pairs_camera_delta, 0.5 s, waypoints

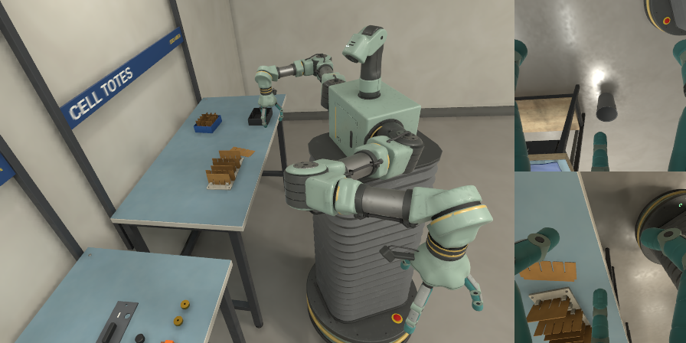R 65 -266 1680, 14 80 59, 54 43 -72, 89, tips 0 -53 147, 45 26 147, -45 26 147. L 345 250 648, 14 79 59, -23 -56 80, 142, tips 0 82 147, 71 -41 147, -71 -41 147. Base. Camera 934, -14 -79 -59

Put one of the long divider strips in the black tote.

R: position x=-46 y=+12 z=-6 rotation rx=-5.0 ry=-29.4 rz=-22.1 grip=+1 thumb thumb_x=+0 thumb_y=+0 thumb_z=+0 index index_x=+0 index_y=+0 index_z=+0 middle middle_x=+0 middle_y=+0 middle_z=+0 | L: position x=+0 y=+0 z=+0 | base forward=+0 left=+0 turn_left=+0.0
